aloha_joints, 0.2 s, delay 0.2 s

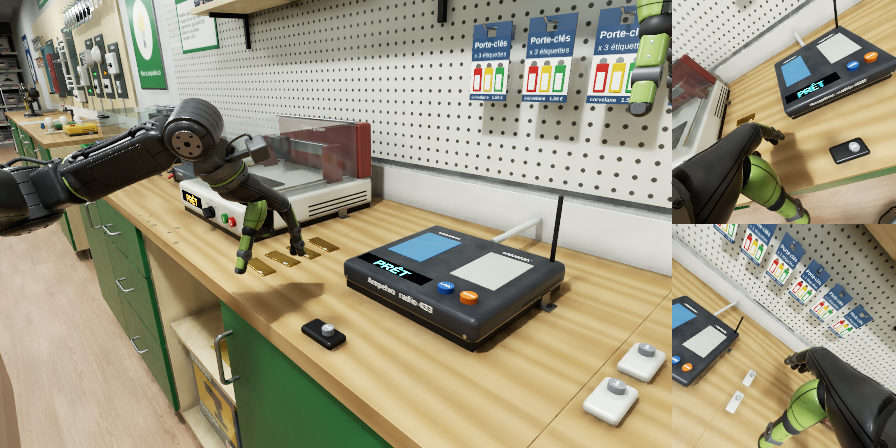R joints 128 29 -106 80 -86 75 -130, 576 -132 1224, 0 0 -100, 100 0 0, 96, tips 15 -12 123, 21 106 124, 4 106 125, -13 107 122, -28 104 102. L joints 43 67 -34 126 59 -90 59, 429 297 986, -10 -11 -99, -97 -21 12, 96, tips 15 12 123, 24 -105 124, 6 -106 125, -10 -40 66, -22 -39 60. Torso joints 427. Camera 134 -243 1255, 58 74 -34, 77 -63 -4
[0.750, 1.167, -0.586, 2.194, 1.025, -1.567, 1.030, 1.00, 0.015, 0.012, 0.123, 0.024, -0.105, 0.124, 0.006, -0.106, 0.125, -0.010, -0.040, 0.066, -0.022, -0.039, 0.060, 2.241, 0.501, -1.845, 1.394, -1.502, 1.317, -2.261, 1.00, 0.015, -0.012, 0.123, 0.021, 0.106, 0.124, 0.004, 0.106, 0.125, -0.013, 0.107, 0.122, -0.028, 0.104, 0.102, 0.427]

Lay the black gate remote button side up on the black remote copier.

[0.906, 0.957, -0.841, 2.234, 0.816, -1.630, 1.087, 1.00, 0.015, 0.012, 0.123, 0.024, -0.106, 0.124, 0.006, -0.106, 0.125, -0.010, -0.040, 0.067, -0.021, -0.039, 0.060, 2.242, 0.501, -1.846, 1.398, -1.503, 1.316, -2.257, 1.00, 0.015, -0.012, 0.123, 0.021, 0.106, 0.124, 0.004, 0.106, 0.125, -0.013, 0.107, 0.122, -0.028, 0.104, 0.102, 0.428]
